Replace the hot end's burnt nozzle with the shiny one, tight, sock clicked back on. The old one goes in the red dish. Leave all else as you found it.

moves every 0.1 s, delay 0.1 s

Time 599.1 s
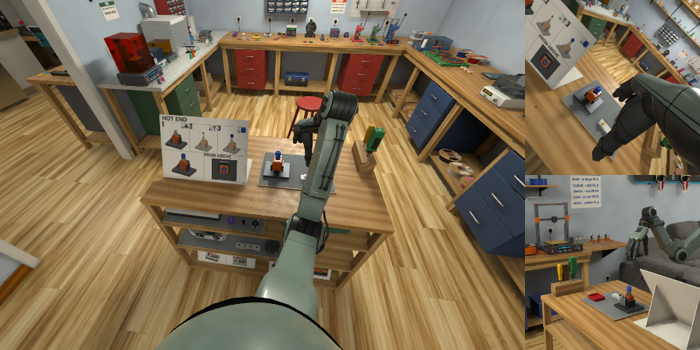C546 R535617396500600497483503598116t519487648i527625649m505626650r484626645e526629317

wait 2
Re499499498
R500501500
Re498497496
Re498496494
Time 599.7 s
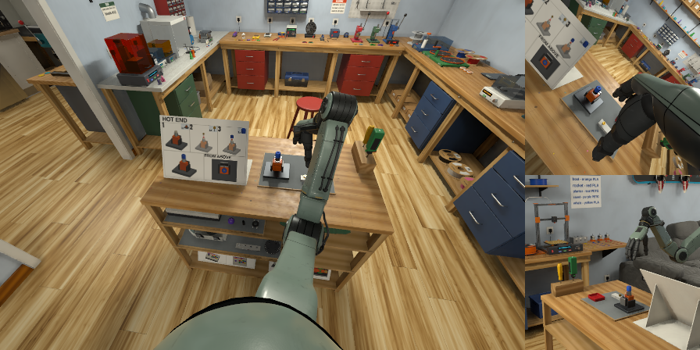C546 R535619396500600497483503598116t519487648i527625649m505626650r484626645e526630316

Re497494493
Re497494492
Re497493492
Re496493491
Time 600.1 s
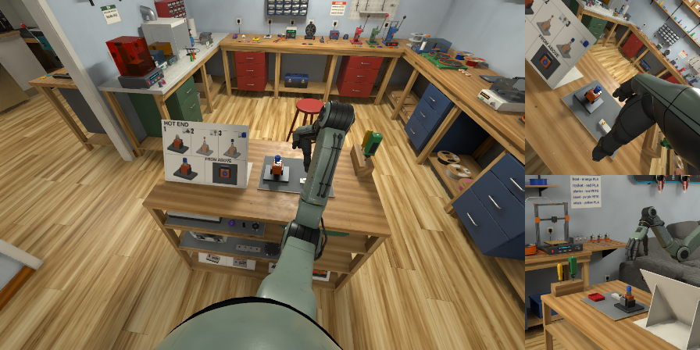C546 R535626396500600497482503598116t519487648i527625649m505626650r484626645e525634312

Re496492490
Re496491490
Re496491490
Re496490491
